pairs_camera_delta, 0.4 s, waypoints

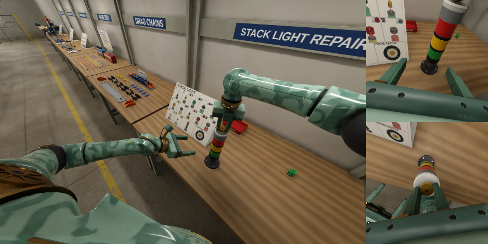R 172 27 531, 1 74 68, 97 16 -19, 27. L 29 113 595, 85 11 52, 34 64 -69, 84. Base. Camera 671, 0 -73 -68

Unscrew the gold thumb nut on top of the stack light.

R: position x=-1 y=-3 z=+2 rotation rx=-0.2 ry=-39.0 rz=-35.6 grip=-25 | L: position x=+0 y=+0 z=+1 rotation rx=-0.1 ry=+0.0 rz=+0.0 | base forward=+0 left=+0 turn_left=+0.0
